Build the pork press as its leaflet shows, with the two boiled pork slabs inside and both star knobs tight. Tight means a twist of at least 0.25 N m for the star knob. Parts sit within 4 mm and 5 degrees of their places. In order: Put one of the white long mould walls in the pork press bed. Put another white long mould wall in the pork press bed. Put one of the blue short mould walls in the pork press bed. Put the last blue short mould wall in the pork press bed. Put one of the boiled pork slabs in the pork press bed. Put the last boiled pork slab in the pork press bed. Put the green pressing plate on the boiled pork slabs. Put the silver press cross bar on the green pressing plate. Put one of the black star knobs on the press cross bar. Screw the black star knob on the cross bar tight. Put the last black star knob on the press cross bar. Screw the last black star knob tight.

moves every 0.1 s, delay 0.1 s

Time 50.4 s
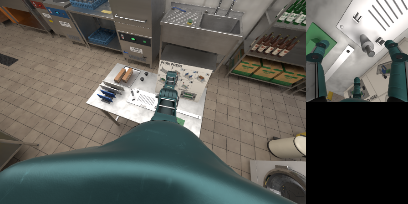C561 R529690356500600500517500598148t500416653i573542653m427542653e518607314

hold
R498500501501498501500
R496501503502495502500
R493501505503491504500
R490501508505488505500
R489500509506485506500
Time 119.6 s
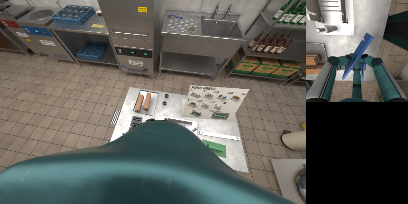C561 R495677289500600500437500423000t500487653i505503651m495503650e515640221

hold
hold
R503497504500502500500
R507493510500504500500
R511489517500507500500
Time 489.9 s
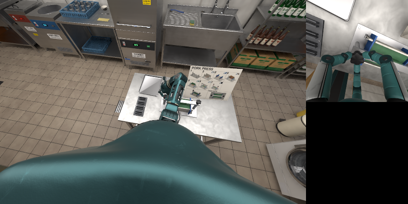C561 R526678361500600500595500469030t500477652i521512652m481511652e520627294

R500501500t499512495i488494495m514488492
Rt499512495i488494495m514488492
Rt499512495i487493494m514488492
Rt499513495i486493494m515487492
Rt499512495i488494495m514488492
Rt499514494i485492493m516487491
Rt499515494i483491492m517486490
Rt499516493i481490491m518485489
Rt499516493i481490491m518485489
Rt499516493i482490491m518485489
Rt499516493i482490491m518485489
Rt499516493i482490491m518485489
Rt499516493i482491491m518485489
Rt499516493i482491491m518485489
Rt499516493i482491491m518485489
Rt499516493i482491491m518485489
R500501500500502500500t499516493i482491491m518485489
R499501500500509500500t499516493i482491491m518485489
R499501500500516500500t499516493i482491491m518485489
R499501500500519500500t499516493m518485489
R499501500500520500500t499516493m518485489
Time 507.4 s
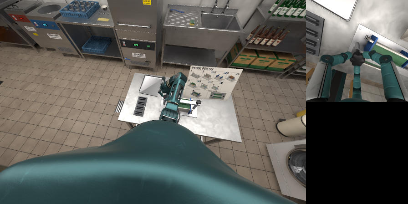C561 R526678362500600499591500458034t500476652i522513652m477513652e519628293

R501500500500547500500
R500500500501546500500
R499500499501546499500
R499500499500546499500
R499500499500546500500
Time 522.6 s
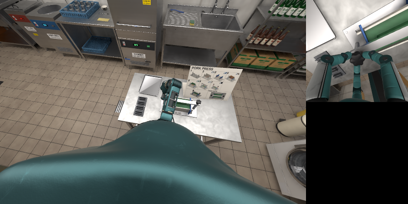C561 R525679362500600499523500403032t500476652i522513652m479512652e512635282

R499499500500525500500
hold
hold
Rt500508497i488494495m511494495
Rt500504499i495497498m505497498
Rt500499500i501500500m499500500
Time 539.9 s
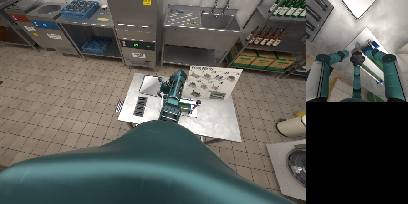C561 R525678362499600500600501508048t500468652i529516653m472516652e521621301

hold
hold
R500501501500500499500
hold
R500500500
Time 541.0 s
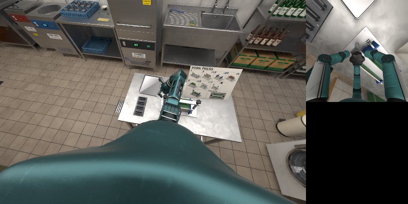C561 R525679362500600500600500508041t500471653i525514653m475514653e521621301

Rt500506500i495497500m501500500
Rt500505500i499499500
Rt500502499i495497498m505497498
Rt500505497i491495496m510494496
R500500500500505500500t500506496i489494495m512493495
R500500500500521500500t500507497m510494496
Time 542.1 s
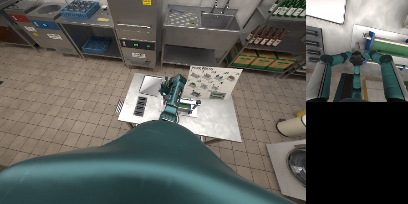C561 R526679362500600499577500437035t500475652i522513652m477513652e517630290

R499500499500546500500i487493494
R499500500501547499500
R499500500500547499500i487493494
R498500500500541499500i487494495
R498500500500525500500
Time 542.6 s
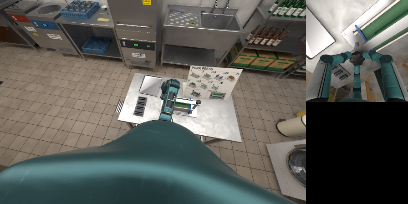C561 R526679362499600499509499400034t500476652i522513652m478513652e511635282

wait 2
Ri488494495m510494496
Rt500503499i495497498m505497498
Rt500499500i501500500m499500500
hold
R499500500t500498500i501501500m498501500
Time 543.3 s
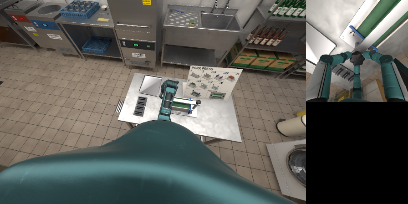C561 R525679362499600500501500400036t500474652i523514653m477513652e510636282

Rt500498500i501501500m498501500
Rt500496500i503502500m496502500
Rt500495500i504502499m496502500
hold
Ri502501500m498501500
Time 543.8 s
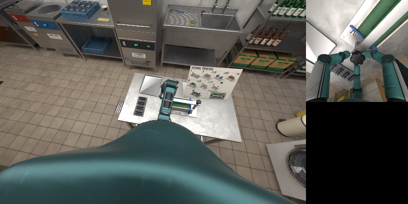C561 R525679362499600500501500400045t500469652i527516652m473515652e511636282

hold
R500500500500484500500t500499500
R500500500500462500500
R501500500500446500500
R501500500501442500500
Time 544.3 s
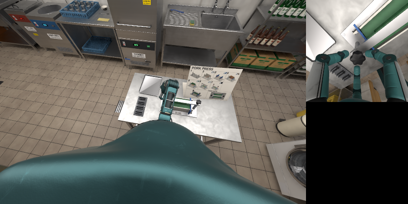C561 R525679362500600499534499406048t500467652i528516652m472516652e514634285

R501499500501442501500
R501499500500442501500
R500499501500441501500
R500500501500442500500
R500499500500458501500
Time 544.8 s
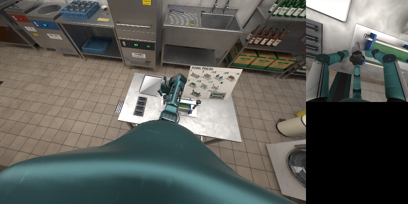C561 R525679362500600500598500481048t500467652i528516652m472516652e521624298

R500499500499480501500
hold
hold
Ri499499500m501500500
Rt500504500i496498500m504498500
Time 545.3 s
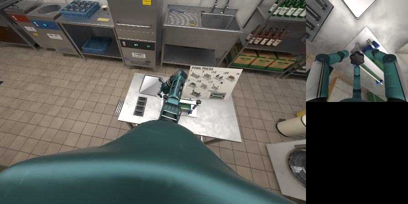C561 R525679362499600499600501508048t500467652i528516652m472516652e521620301

hold
Ri496498500m504498500
Rt500504500i496498500m504498500
Rt500504500i496498500m504498500
Ri496498500m504498500
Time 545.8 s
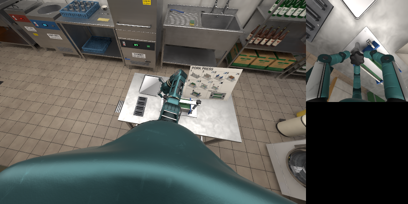C561 R526679362499600499600501508037t500473652i523514652m477513652e521620301

Rt500504500i496498500m501499500
Rt500504501i499500500m499500500
Rt500501501
Rt500502499i495497498m506496498
Rt500505496i489494495m512493495
Rt500509495i485492493m514492494
R500500500500513500500
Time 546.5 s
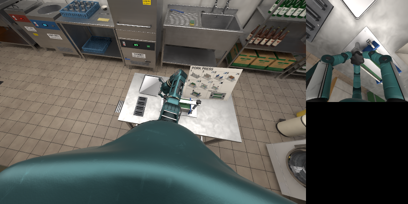C561 R526679362499600499600501508031t500476652i521512652m479512652e521620301

R500500500500531499500i487493494
R500500500501543499500t500508497
R500499500501546500500
R500499500500547500500
R500499500500547500500
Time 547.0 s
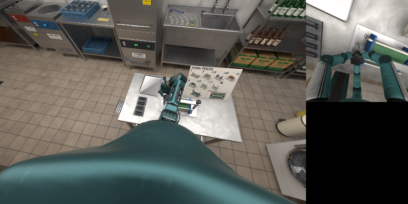C561 R526679362500600500587500451031t500477651i520512652m479512652e518629291

R499499499500547500500
R499499499501546500500
R499500500500546500500
R499500500500546499500
R499499500500534499500
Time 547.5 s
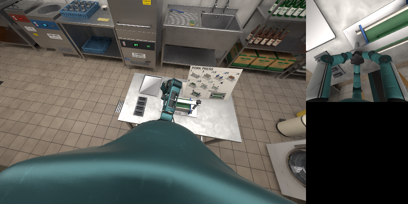C561 R526679362499600499523500403030t500477651i520512652m479512652e512635282

R499499500500516499500
R499499500500504500500
hold
Rt500507497i489493495m511494495
Rt500503499i495497498m505497498
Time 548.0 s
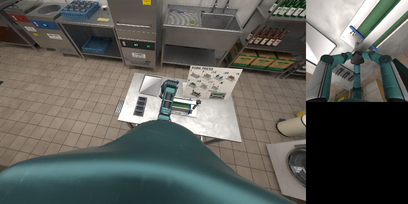C561 R525679362499600500501500400030t500477651i520512652m479512652e510636281

Rt500499500i501500500m499500500
hold
Rt500498500i501501500m498501500
Rt500498500i501501500m498501500
Rt500496500i503502500m497502500
Rt500494500i506503499m495503500
Ri505503500
Rt500496501
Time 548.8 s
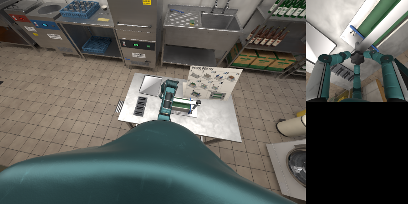C561 R525678362500600500501500400043t500470652i526515652m474515652e511636282

R500501500500499500500m498501500
R500501500500484500500
R500501500500462500500
R501500500500447500500
R501499500500442500500
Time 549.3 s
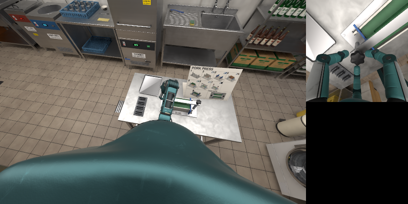C561 R525679362500600500534500406049t500467653i528516653m472516652e514634284

R501499501500441501500
R501500501500441501500
R500500501500442501500
R500500500500443501500
R500500500500458501500
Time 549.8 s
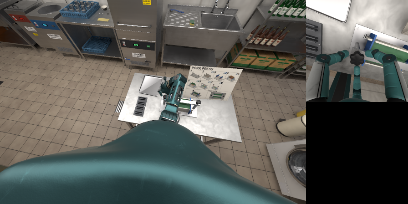C561 R525679362500600500598500481049t500467653i528516653m472516652e521623298

R500501500500480500500
hold
R500501500
hold
hold
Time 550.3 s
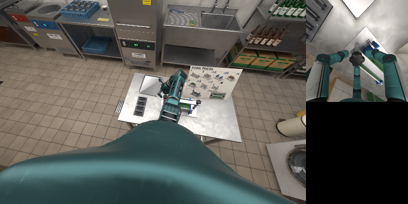C561 R526679362500600500600500508049t500467653i528516653m472516652e521621301

Rt500502500i499499500m501499500
Rt500506500i495497500m504498500
hold
Rt500506500i495497500m504498500
Rt500506500i495497500m504498500
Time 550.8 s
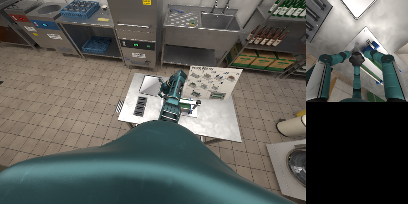C561 R526679362500600500600500508039t500473653i524514653m475515653e521621301

Rt500501500i495497500m501500500
Rt500503499i497498499m503498499
Rt500507497i492496496m508495497
Rt500509497i491495496m510494496
R500500500500513500500t500508497
R500500500500531500500
R500499499500543500500
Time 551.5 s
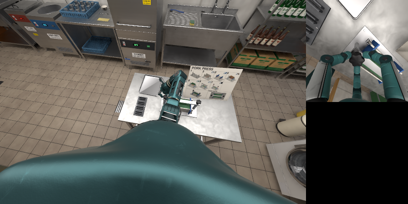C561 R526679362500600500599500489036t500475653i522513653m476514652e521623298

R500499499500546500500t500508497i491495496m510494496
R500500499500547500500i490494496
R500499499500547500500t500510496i488494495m512493495
R500499499500546500500i488493494
R499499499500546500500
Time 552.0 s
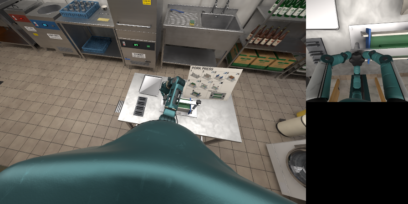C561 R526679362499600499560500420035t500475652i522513652m476514652e516632286

R499499499500547499500
R499499499500547499500
R499499500501534499500
hold
hold
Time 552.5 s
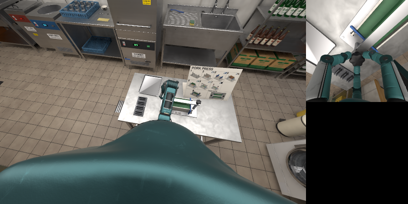C561 R526679362499600500501500400035t500475652i522513652m476514652e511636282

hold
R499498500500500500500t500506498i492496497m508495497
Rt500501499i498499499m502499499
Rt500499500i501500500m499500500
R499499500t500499500i501501500m499501500
Rt500498500i501501500m498501500
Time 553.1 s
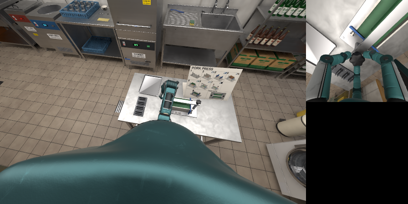C561 R526679362499600500501500400038t500474652i524514653m475514653e511636281

Rt500497500i501501500m498501500
Rt500494500i504502500m496502500
Rm498501500
hold
hold
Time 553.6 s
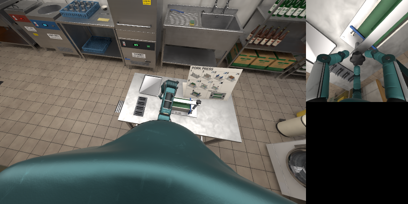C561 R526679362499600500501500400048t500468653i528516653m472516653e511636282

R500500499499493500500
R500500499499473500500
R501500500500454500500
R501500500501444500500
R501500501501442500500
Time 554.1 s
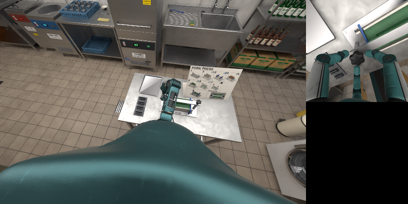C561 R526679362500600499552499415048t500467653i528516653m472516653e515633285

R501500501500441501500
R501499501500442501500
R500499501500442501500
R500499501500449500500
R499499500500469500500
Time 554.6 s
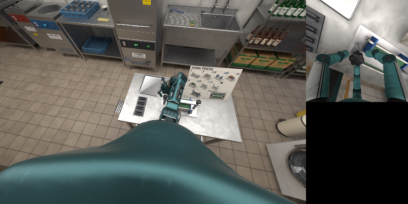C561 R526679362500600500600500498048t500467653i529516653m472516653e521622299

hold
R500500500499498500500
hold
R500500500500500500500
hold
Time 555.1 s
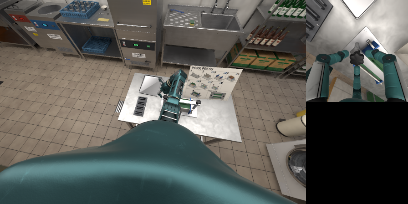C561 R526679362500600500600500509048t500467653i529516653m472516653e521620302

hold
Rt500504500i496498500m504498500
Rt500505500i495497500
Rt500505500m504497500
Rt500505500i495497500m505497500
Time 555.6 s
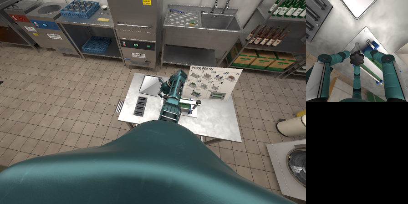C561 R526679362500600500600500508040t500472653i525514653m476514653e521621301

Rt500505500i495497500
Rt500505500i495497500m505497500
Rt500505500i495497500m501500500
Rt500502499i497498499m503498499
Rt500506497i492496496m508495496
Rt500508496i489494494m512493494
R500500500500506500500t500507497i490495495m510494495
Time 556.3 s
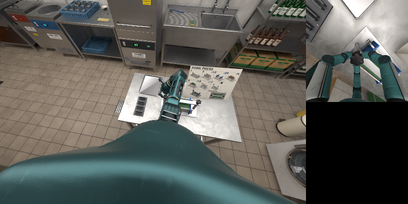C561 R526679362500600500600500508031t500476653i520512653m479512653e521621301

R500500500500522500500
R500500500500537500500m509495496
R500500500500545500500t500507497m510494496
R500500500500547500500m509495496
R500500500500547500500
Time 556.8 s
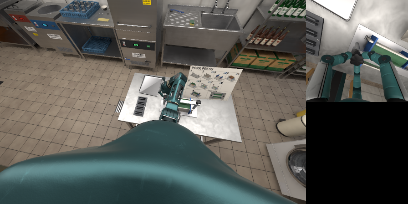C561 R526679362500600499591500458031t500477652i520512652m479512652e519629292

R500500499500547500500t500508497i490495496m510494496
R500500500500546499500t500507498i491495496
R500500500500546499500t500508497i490494495m511493495
R500500500500546500500t500509497i488493495m512493495
R500500500501541500500t500510496i487493494m513492494
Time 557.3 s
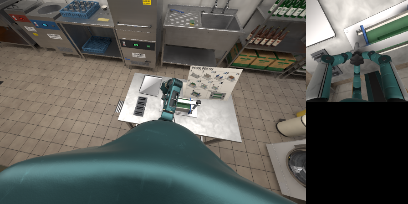C561 R526679362500600499531499405030t500477652i520511652m479512652e513635283

R500500500501525500500
hold
Rt500507498i490495496m510494496
Ri491495496
Rt500504498i494497497m507496497
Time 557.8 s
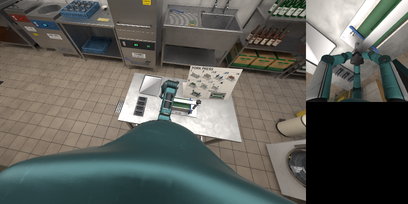C561 R526679362499600500501500400031t500476652i520512652m479512652e511636282

Rt500501499i498499499m502499499
Rt500499500i501500500m499500500
Rt500499500m499501500
Rt500498500i501501500m498501500
Rt500497500i502501500m498501500
Rt500493500i507504500m494503500
Rm495503500
hold
Rt500498500m499501500
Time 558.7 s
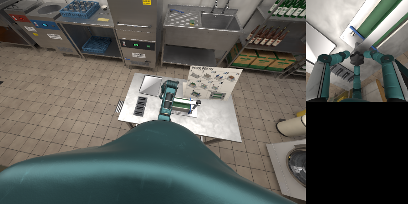C561 R526679362499600500501500400046t500469652i527516653m472516653e511636282

R500500500499494500500
R499500500499473500500
R500500500500453500500
R500500501501444500500
R501500501501442500500
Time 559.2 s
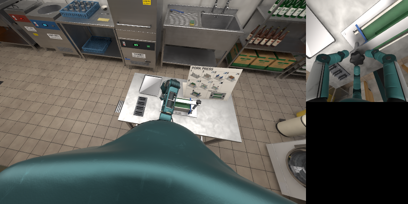C561 R526679362500600499544499410049t500468652i528516653m472516653e515633285

R501499501500441501500
R501499501500441501500
R500500501500442501500
R500500500500449501500
R499499500500469501500
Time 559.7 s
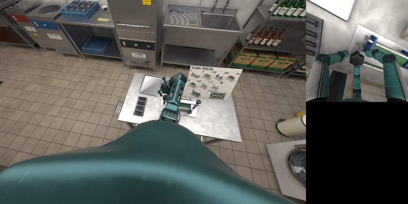C561 R526679362500600500600500490049t500468652i528516653m472516653e521622299

hold
hold
hold
Rt500504500i496498500m504498500
Rt500505500i495497500m505497500
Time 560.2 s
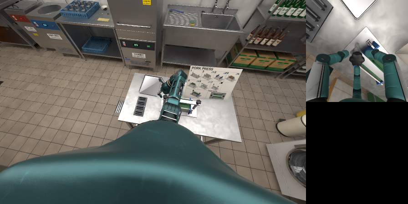C561 R526679362499600500600501508049t500468652i528516653m472516653e522620301

Rt500505500
Rt500505500i495497500m505497500
Rt500505500i495497500m501500500
Rt500500499i495497500
R500500500500505499500t500503499i496498498m505497498
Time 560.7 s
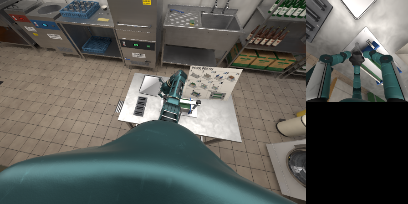C561 R526679362499600500600501508038t500473653i523513653m475514653e522620301

R501500500500521499500t500507497i492496496m511494496
R500500500500537500500t500509497i491495495m512493495
R500500500500546500500
R500500499500547500500t500507498
R500500499500546500500
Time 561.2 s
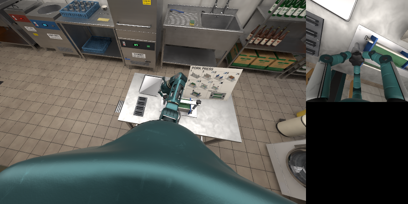C561 R526679362500600499590500457036t500474652i521512652m476514653e519628292

R499500500500546500500t500508497i490495496m512492495
R499499500500547500500t500509496i489494495m514492494
R499499500500547499500t500510497i488493495m515491494
R499499500500546499500
R499499500500541499500t500509497m514491494
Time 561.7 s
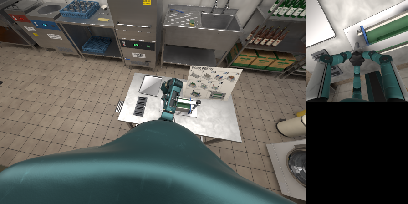C561 R526679362499600499531499405035t500475652i521512652m476514653e512635283

R499499500501525500500
hold
hold
Ri489494495m513492494
R498499501t500504499i495497498m506496498
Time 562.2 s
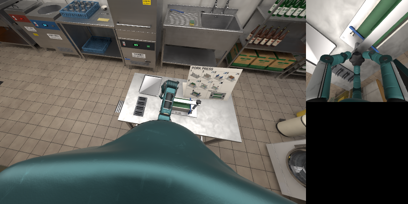C561 R526679362499600500501501400035t500475652i522512652m476514653e510636282

Rt500499500i501500500m499500500
hold
Rt500498500i501501500m499501500
Rt500498500i501501500m498501500
Rt500496500i502501500m497502500
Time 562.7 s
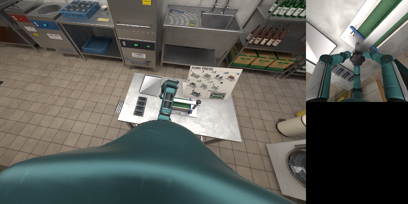C561 R526679362499600500501500400040t500473653i525514653m475515653e511636282

Rt500495500i504502499
Ri504502499
hold
Ri501501500m500500499
R501501499499484500500
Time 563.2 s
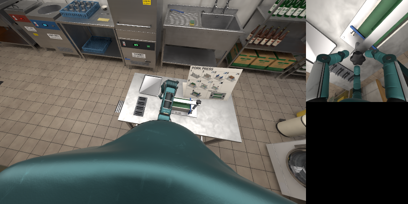C561 R526679362499600500501500400049t500468653i529517652m472516653e511636282

R500501499499462500500
R501500500500447500500
R501499501501442500500
R501499501501442501500
R500500501500442501500
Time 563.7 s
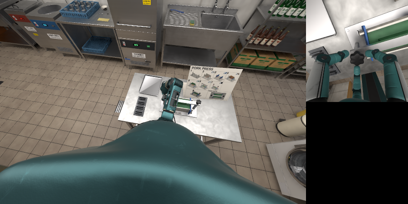C561 R526679362500600500569499428049t500468653i529517652m472516652e517631289

R500500501500442501500
R500500500500442500500
R500499500500458501500
R500499500500480501500
hold
